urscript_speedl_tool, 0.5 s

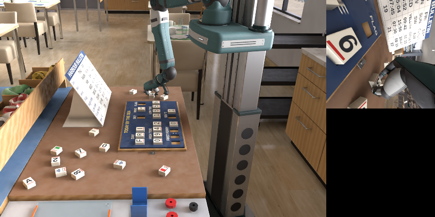R -55 720 1668, 9 80 59, -99 0 16, 14, tips 15 26 124, 15 67 125, 6 43 68. Base. Camera 1540, 1 44 90, 100 -2 0

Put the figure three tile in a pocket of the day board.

speedl(in_tool([0.000, 0.000, -0.001, -0.01, -0.02, -0.01]), a=5)
rq_move(224)
set_thumb([0.001, -0.007, 0.001])
set_index([-0.001, 0.007, 0.003])
set_middle([0.000, 0.000, 0.000])
set_base([0.000, 0.000, 0.000])
